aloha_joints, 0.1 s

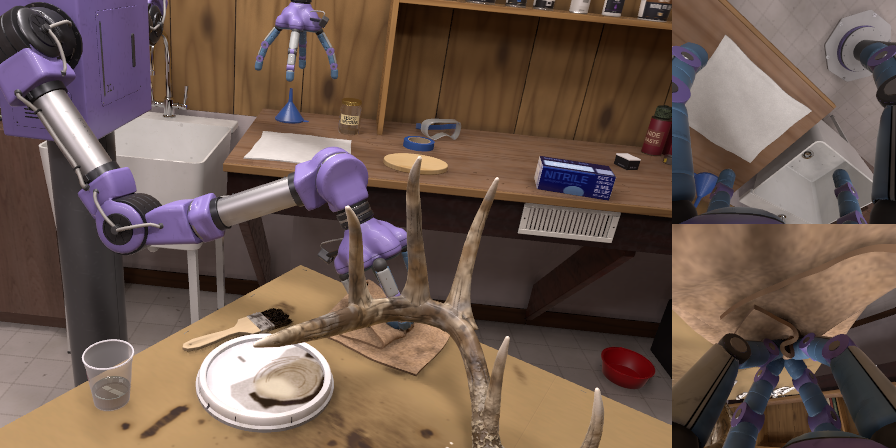R joints 33 12 82 29 -100 15, 778 -424 38, 52 -25 -82, 85 27 46, 2, tips 0 -10 177, 14 5 177, 0 12 178, -9 0 180. L joints 0 139 117 -68 83 -96, 444 406 298, 0 0 -100, 0 -100 0, 195, tips 0 110 179, 110 0 179, 0 -110 179, -110 0 179. Camera 698 -1289 583, -5 91 -41, 99 10 9
[-0.004, 2.425, 2.034, -1.190, 1.449, -1.670, 1.00, 0.000, 0.110, 0.179, 0.110, 0.000, 0.179, 0.000, -0.110, 0.179, -0.110, 0.000, 0.179, 0.583, 0.218, 1.438, 0.506, -1.751, 0.257, 0.01, 0.000, -0.010, 0.177, 0.014, 0.005, 0.177, 0.000, 0.012, 0.178, -0.009, 0.000, 0.180]

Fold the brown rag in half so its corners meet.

[-0.004, 2.425, 2.034, -1.190, 1.449, -1.670, 1.00, 0.000, 0.110, 0.179, 0.110, 0.000, 0.179, 0.000, -0.110, 0.179, -0.110, 0.000, 0.179, 0.585, 0.218, 1.441, 0.509, -1.757, 0.259, 0.21, 0.000, -0.035, 0.179, 0.038, 0.001, 0.178, 0.000, 0.038, 0.179, -0.035, 0.000, 0.179]
